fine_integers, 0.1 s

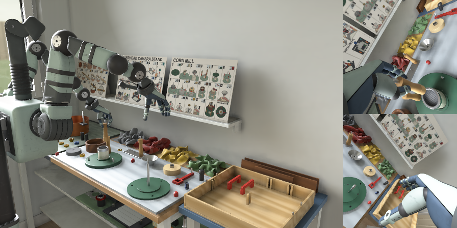R 368 -425 372, 0 0 -100, 100 0 0, 81, tips 13 -10 103, 18 89 104, 3 89 105, -11 90 102. L 464 61 216, 0 0 -100, -94 34 -1, 14, tips 13 -25 104, 21 -51 106, 4 -53 105, -8 -36 47. Base. Camera -375 -1211 657, 70 66 -25, 68 -73 -1
36830,-42477,37208,-22189,-22193,-2,8060,1253,-1026,10332,1776,8898,10428,330,8947,10526,-1056,8989,10218,46363,6128,21607,-18101,25663,-96,1444,1307,-2503,10428,2052,-5082,10559,446,-5331,10471,-825,-3640,4713,0,0,0

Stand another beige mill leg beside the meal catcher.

36840,-42480,37206,-22190,-22189,2,8060,1252,-1025,10333,1776,8896,10428,329,8946,10527,-1056,8988,10219,43043,7842,21520,-18120,25678,-29,25,1410,-3927,10020,1857,-4249,10270,546,-4736,10273,-823,-3607,4702,-22,-4,1
